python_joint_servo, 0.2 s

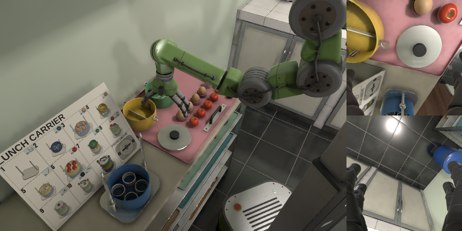R joints 32 -25 76 59 124 144 27, 408 -398 202, 0 0 -100, 42 91 0, 126, tips 18 -74 147, 18 74 147, -18 74 147, -18 -74 147. L joints 44 -21 64 62 132 132 138, 360 466 142, 0 0 -100, -65 -76 0, 126, tips 19 87 138, 18 -87 138, -18 -87 138, -18 87 139. Torso joints 842. Base. Camera -333 711 859, 64 -26 -72, -37 -93 0
right.servo_j([0.554, -0.430, 1.332, 1.031, 2.156, 2.506, 0.466])
right.gripper.move(0.126)
right.move_thumb(0.018, -0.074, 0.147)
right.move_index(0.018, 0.074, 0.147)
right.move_middle(-0.018, 0.074, 0.147)
right.move_ring(-0.018, -0.074, 0.147)
left.servo_j([0.769, -0.367, 1.115, 1.078, 2.304, 2.298, 2.402])
left.gripper.move(0.126)
left.move_thumb(0.019, 0.087, 0.138)
left.move_index(0.018, -0.087, 0.138)
left.move_middle(-0.018, -0.087, 0.138)
left.move_ring(-0.018, 0.087, 0.139)
torso.move(0.842)
base.move(0.000, 0.000, 0.000)

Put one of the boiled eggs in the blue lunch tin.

right.servo_j([0.547, -0.410, 1.320, 1.017, 2.157, 2.503, 0.475])
left.servo_j([0.761, -0.350, 1.105, 1.065, 2.304, 2.294, 2.412])
left.move_ring(-0.018, 0.088, 0.139)
base.move(-0.001, 0.000, 0.000)
